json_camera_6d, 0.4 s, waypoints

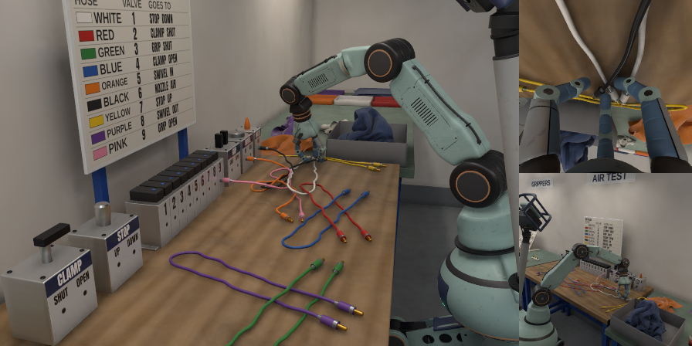R 187 -59 1609, 30 81 50, -56 -28 78, 29, tips 0 -34 147, 23 10 150, -8 5 147. Base. Camera 461, -1 -95 -30
{"arm": {"position": [0.187, -0.059, 1.609], "rotation": [-0.772, 0.519, -0.366, -0.557, -0.277, 0.783], "gripper": 0.029, "thumb": [0.000, -0.034, 0.147], "index": [0.023, 0.010, 0.150], "middle": [-0.008, 0.005, 0.147]}, "base": [0.000, 0.000, 0.000]}

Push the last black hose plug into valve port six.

{"arm": {"position": [0.192, -0.051, 1.616], "rotation": [-0.772, 0.518, -0.367, -0.557, -0.277, 0.783], "gripper": 0.017, "thumb": [0.000, -0.034, 0.147], "index": [0.000, 0.004, 0.143], "middle": [-0.009, 0.006, 0.147]}, "base": [0.000, 0.000, 0.000]}
